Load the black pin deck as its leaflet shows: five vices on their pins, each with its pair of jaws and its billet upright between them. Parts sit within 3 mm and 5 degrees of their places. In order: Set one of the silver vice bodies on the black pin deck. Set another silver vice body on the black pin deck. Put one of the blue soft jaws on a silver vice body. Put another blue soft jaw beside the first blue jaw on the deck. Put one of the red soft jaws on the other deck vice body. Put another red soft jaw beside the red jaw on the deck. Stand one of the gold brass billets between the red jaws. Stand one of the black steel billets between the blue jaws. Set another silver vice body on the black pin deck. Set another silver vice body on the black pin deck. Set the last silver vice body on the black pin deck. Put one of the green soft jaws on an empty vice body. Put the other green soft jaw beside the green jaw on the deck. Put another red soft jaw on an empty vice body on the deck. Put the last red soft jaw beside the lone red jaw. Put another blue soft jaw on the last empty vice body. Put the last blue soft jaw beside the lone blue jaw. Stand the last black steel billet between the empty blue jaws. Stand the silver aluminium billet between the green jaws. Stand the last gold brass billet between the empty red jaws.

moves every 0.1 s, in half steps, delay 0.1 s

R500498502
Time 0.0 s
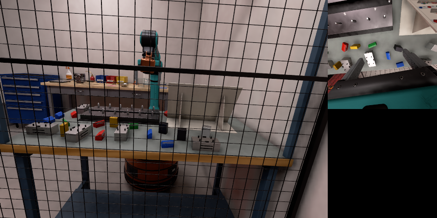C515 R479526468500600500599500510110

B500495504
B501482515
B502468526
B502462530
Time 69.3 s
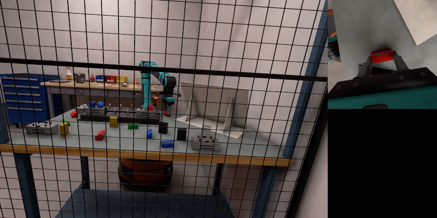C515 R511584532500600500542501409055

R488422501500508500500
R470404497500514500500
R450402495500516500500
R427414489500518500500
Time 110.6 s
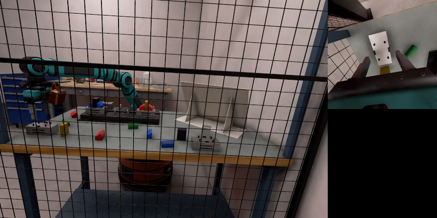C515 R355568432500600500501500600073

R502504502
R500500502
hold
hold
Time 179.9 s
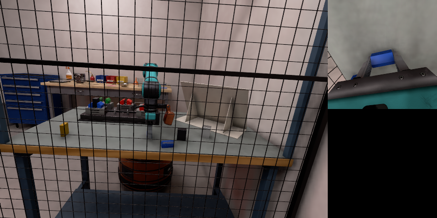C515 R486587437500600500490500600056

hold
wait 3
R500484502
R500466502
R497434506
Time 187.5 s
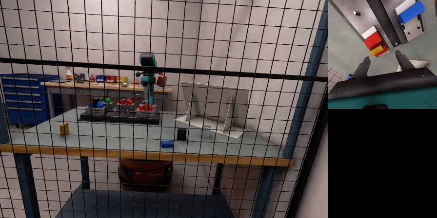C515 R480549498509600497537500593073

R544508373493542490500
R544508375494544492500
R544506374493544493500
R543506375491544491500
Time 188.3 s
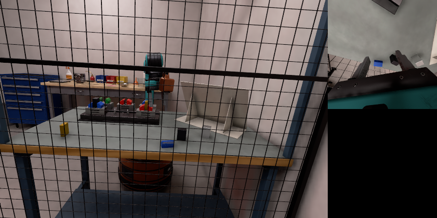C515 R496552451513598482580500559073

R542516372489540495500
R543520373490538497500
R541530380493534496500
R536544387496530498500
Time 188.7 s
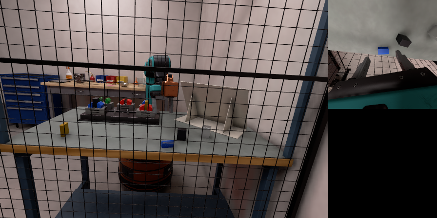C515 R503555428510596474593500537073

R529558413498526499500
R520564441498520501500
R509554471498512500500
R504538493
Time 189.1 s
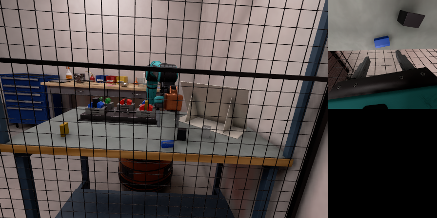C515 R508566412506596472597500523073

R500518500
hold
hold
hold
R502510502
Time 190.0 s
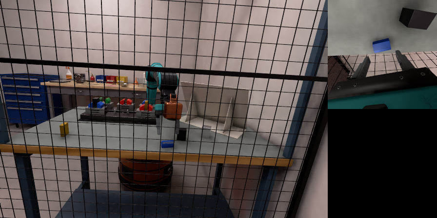C515 R509574412506596472598500522073

R502556502
R502540502
R500524502
R500510502
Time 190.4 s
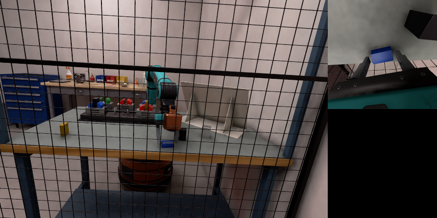C515 R509585412506596472598500522073

R500502502
hold
R500498502498500500460
R500498502498500500460
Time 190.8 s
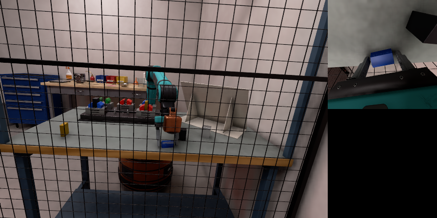C515 R509587412507596472598500522073

R500496502500500500460
R500496502500500500490
R500496502500500500490
R500496502500500500490
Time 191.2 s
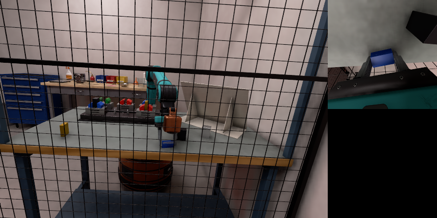C515 R509587412507596472598500522056

hold
hold
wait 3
R500484502
R499468506500504500500
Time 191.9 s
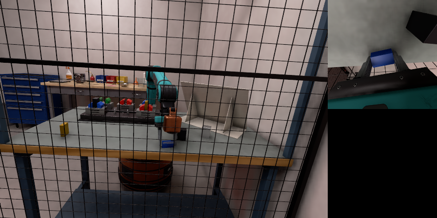C515 R509587412507596472598500522056

R494442517500510500500
R492420533500520500500
R485410560500528502500
R480414584500534502500
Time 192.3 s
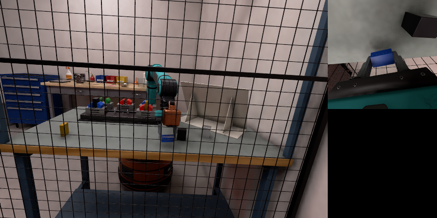C515 R508578414505596471599500516056

R475428602500538500500
R473440609500542500500
R472452611500544500500
R471458610500544502500
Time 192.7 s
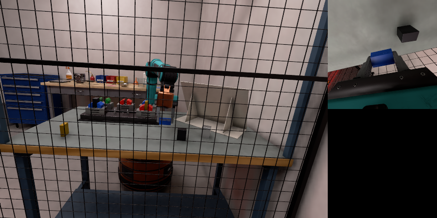C515 R504565431498596471600500492056

R472464606500544502500
R475466605502542500500
R477468604502542499500
R477468602500544500500
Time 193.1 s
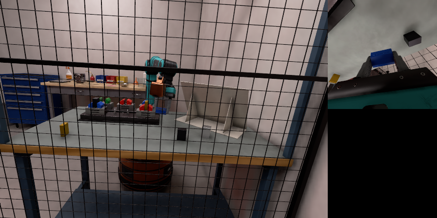C515 R499558451490595472593500464056

R475470601501544502500
R475470600501544502500
R476470601503544501500
R477472600503544500500
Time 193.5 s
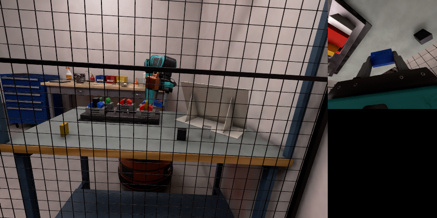C515 R494552472481595477578500437056

R478470601501544499500
R477470600500544500500
R477468603502544501500
R476468606502544501500
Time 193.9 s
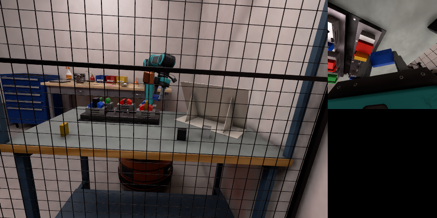C515 R491547488477596482560499420056

R476472612502544501500
R475478618502542501500
R474492622503542499500
R474510622503542499500
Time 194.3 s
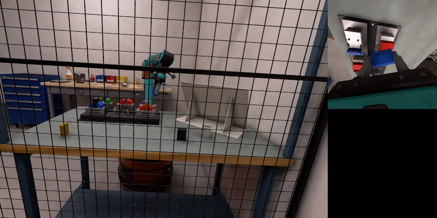C515 R486543508472595489535499406056

R476540609502540501500
R481566590502536500500
R488582557502530500500
R493580532502524500500
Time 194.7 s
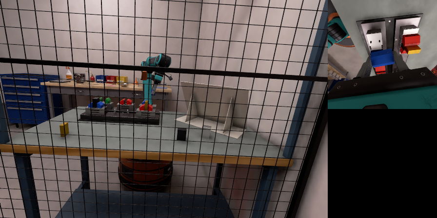C515 R482549528471596497510500401056

R498562512500514500500
R500540506
R500518504
hold
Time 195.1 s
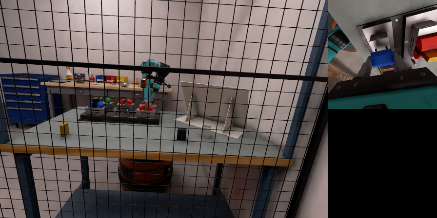C515 R481562531470596500499500400056

hold
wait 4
R500500500
R498504500500500502500
R498512500
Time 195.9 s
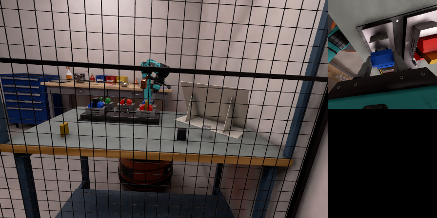C515 R481563531471596500499500400056

R498518502
R500518502
R500512502
R502508500
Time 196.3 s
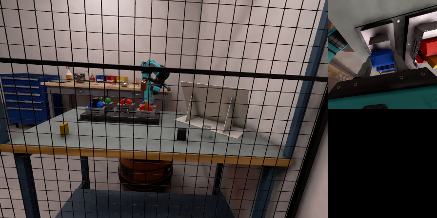C515 R481566531470595500499500400056

R502508500
hold
hold
hold
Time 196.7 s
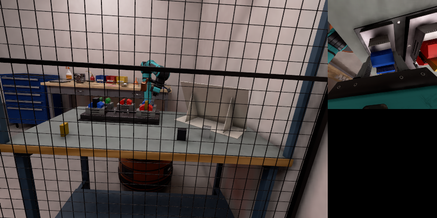C515 R481568531470595500499500400056

R500498502500500500514
hold
hold
hold
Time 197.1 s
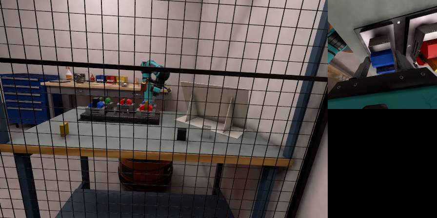C515 R481568531470595500499500400070

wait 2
R500486502
R500470502
R504440498500500498500
R508416488500500494500
R519408461500502492500
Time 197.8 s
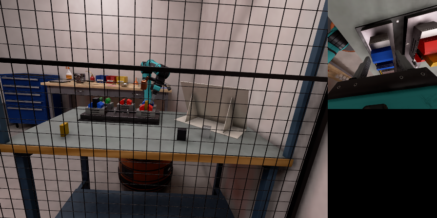C515 R481563531470595500499500400070

R530416435500502490475
R542440409500504490500
R549464394500504488500
R552488386500504488500
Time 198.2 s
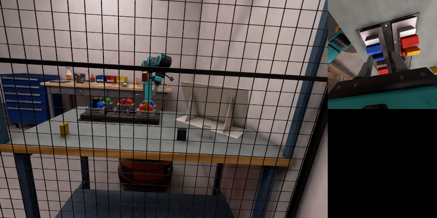C515 R487547518476597501498500400045

R553504384500504488500
R553514385500504490500
R554518387499504490500
R554520387499504488500
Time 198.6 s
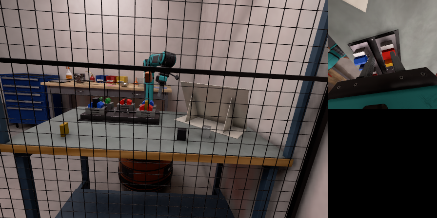C515 R496547499482598501495500400045

R555522386497504488500
R553524386497504488500
R552524388497504488500
R552522388499504488500
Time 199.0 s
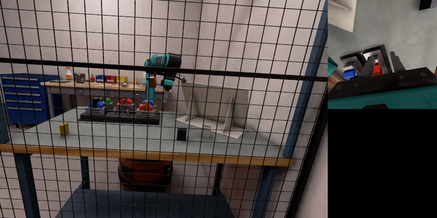C515 R506551478489599501493501400045

R553522387499504488500
R552524385497504488500
R552526387497504490500
R550530389497504492500
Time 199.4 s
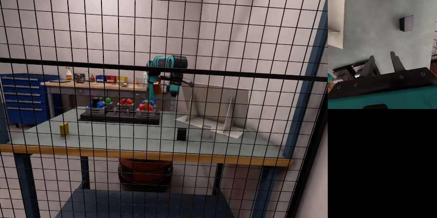C515 R517557454497600501490501401045

R548536395
R539546415
R529550438500502498500
R515544468
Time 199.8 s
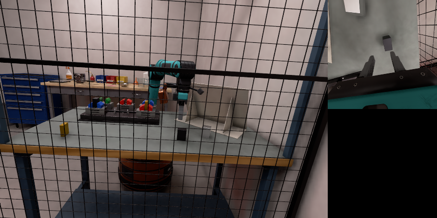C515 R525563437499600501489501401045

R505532487
R498516500
R498506502498500500500
hold
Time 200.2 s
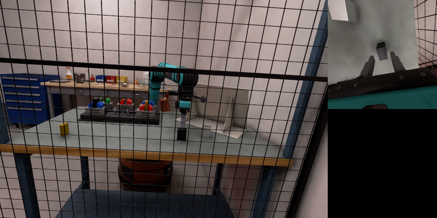C515 R527570432500600501488501401045

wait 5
R498496502
hold
hold
R498508502
R496520502500502500500
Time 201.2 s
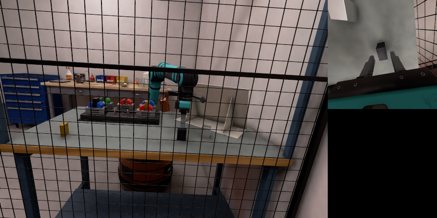C515 R527570432500600500488500401045

R496534502
R496540502
R498536502
R498524502
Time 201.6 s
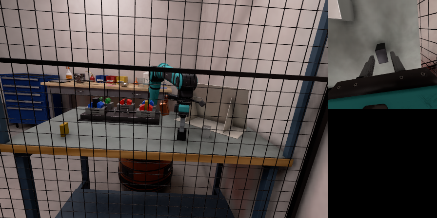C515 R526576433500600500487500401045

hold
hold
hold
R500498502500500500460
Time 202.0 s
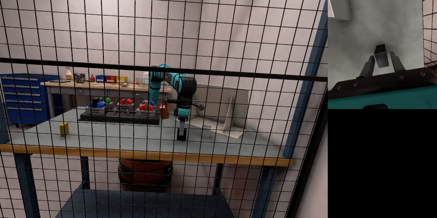C515 R526579433500600500487500401045

R500498502500500500460
R498498502500500500460
R498496502500500500490
R498496502500502500490
R498496502500502500490
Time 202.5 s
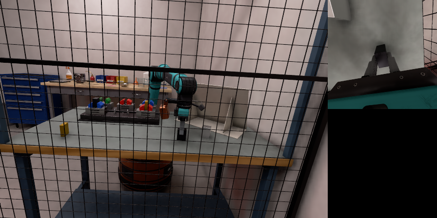C515 R526579433500600500487500401028

hold
hold
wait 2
R498484502500498500500
R498466502500496500500
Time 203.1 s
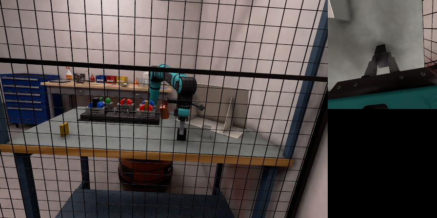C515 R526579433500600500486500401028

R493434511498488500500
R487410522496480502500
R475394545494470503500
R464394565494462502500
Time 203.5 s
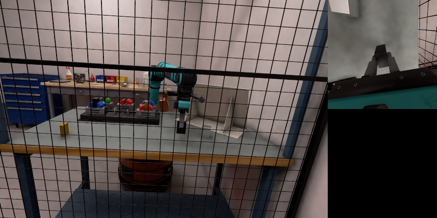C515 R524566436499600499498499400028

R453410585494458502500
R447428596494454502500
R445444604494452501500
R442454607493448503500
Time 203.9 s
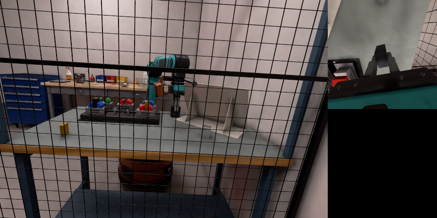C515 R516553450498600495523495403028

R442462610493446502500
R440468610493446502500
R440470611494444499500
R441470611494444499500
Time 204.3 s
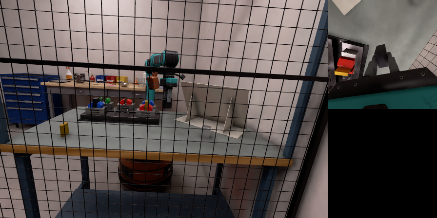C515 R506547470500600490555492417028

R441470613494444498500
R442470614493444499500
R442470613494446500500
R441470613494446499500
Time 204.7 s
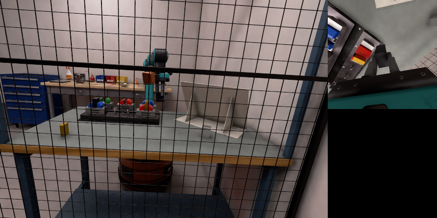C515 R495543491505599487581488442028

R442472612495448496500
R442474615495450496500
R441482617497454497500
R442492615497458499500
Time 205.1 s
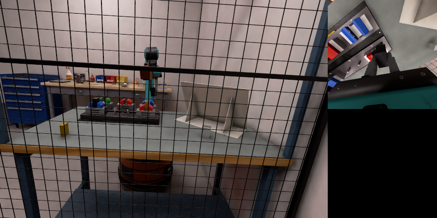C515 R484539512512598487595485472028

R446512603498464500500
R455530586500470500500
R471540556500478500500
R484538529500486500500
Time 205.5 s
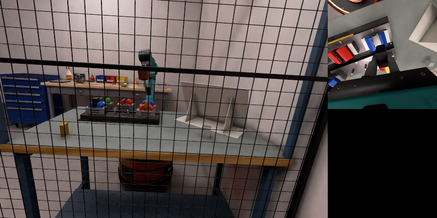C515 R475543530515598489599484494028

R494528510
R498518504500498500500
R500510502
R500506502
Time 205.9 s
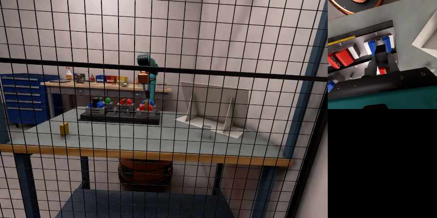C515 R474549532516598489599484499028

R498502502
hold
hold
hold
hold
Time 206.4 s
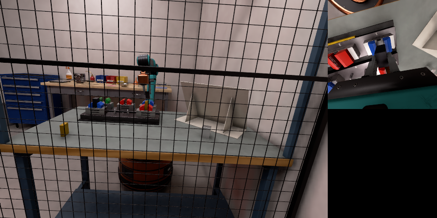C515 R474550532516598489599484499028

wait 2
R502496502
R504500502
R502502502
R500502502
R496502502
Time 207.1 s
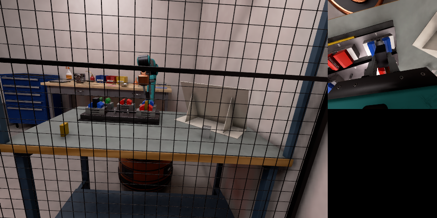C515 R474551532516598489599484499028

R496502502
R494502502
R496500502500500502500
R498500502500500506500
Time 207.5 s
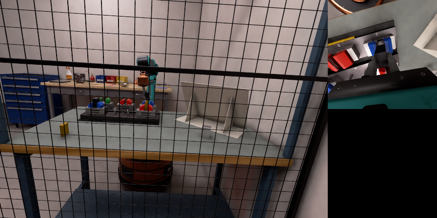C515 R473552532516598489599484499028

R502502502500500512500
R504502502500500516500
R506502502500498516500
R506502502500500516500
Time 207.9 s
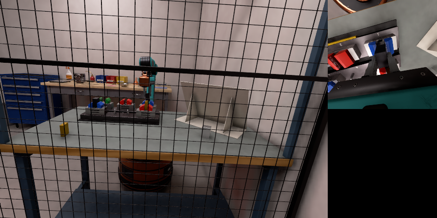C515 R474553532508599490600492499028

R506504502500500512500
R504504504500500510500
R502506504
R500508504
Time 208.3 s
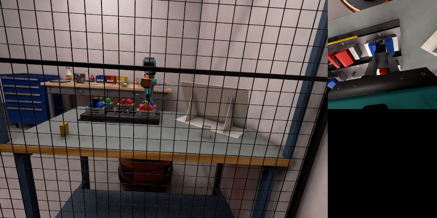C515 R475555532500599490600499499028

R500508502
R500508502
R500506502
R500506502
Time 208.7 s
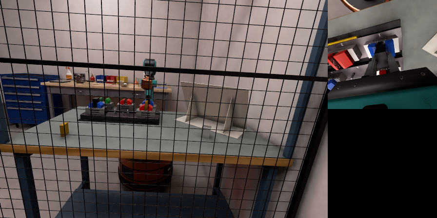C515 R475557532500600490600500499028

R500504504
R500502506
R498500508
R498498506502500500500
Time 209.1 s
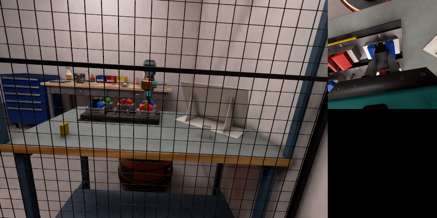C515 R475559532500599490600500499028

R500498504506500502500
R500498500512500502500
R500500498516500500500
R500502496516500498500
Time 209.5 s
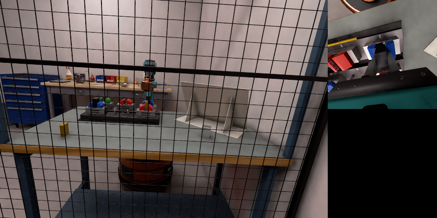C515 R475559532499600494600500499028

R500500498510500500500
R500498500
hold
R500494502500500500500
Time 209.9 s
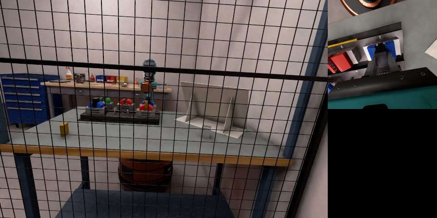C515 R475560532500600500600500499028

hold
R500498502500500500514
hold
hold
hold
